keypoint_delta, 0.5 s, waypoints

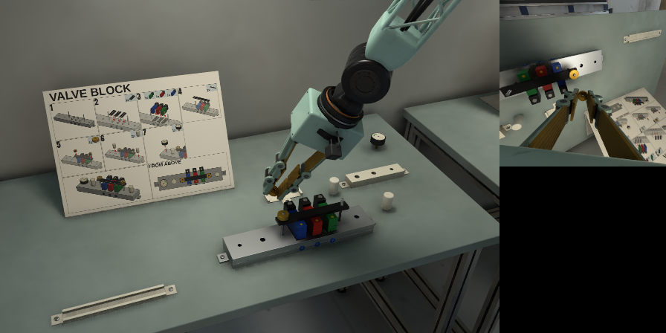R 68 689 894, -43 89 18, -90 -43 -4, 23. Camera 823, 1 58 81, 100 -1 0

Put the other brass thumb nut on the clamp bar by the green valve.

R587464521569508470609544458
